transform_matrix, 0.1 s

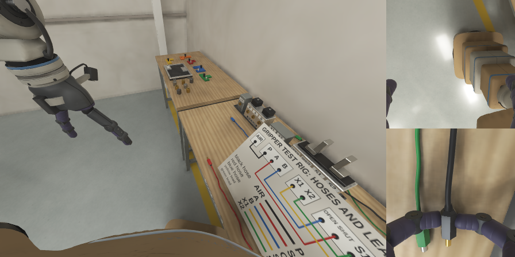R 212 -720 861, 0 0 -100, 57 -82 0, 10, tips 0 -16 130, 0 11 128. L 259 272 1202, 0 0 -100, 0 -100 0, 126, tips 0 75 146, 0 -74 147. Base. Camera 95 10 1447, 68 11 -73, 15 -99 0
right matrix: 0.822 0.570 -0.001 0.212 0.570 -0.822 0.002 -0.720 0.001 -0.002 -1.000 0.861; gripper: 0.010; thumb: 0.000 -0.016 0.130; index: 0.000 0.011 0.128
left matrix: 1.000 0.001 0.000 0.259 0.001 -1.000 0.003 0.272 0.000 -0.003 -1.000 1.202; gripper: 0.126; thumb: 0.000 0.075 0.146; index: 0.000 -0.074 0.147
base: 0.000 0.000 0.000

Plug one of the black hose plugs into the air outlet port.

right matrix: 0.778 0.628 -0.002 0.214 0.628 -0.778 0.004 -0.710 0.001 -0.004 -1.000 0.890; gripper: 0.001; thumb: 0.000 0.005 0.116; index: 0.000 -0.015 0.109
left matrix: 1.000 0.001 0.001 0.258 0.001 -1.000 0.001 0.273 0.001 -0.001 -1.000 1.202
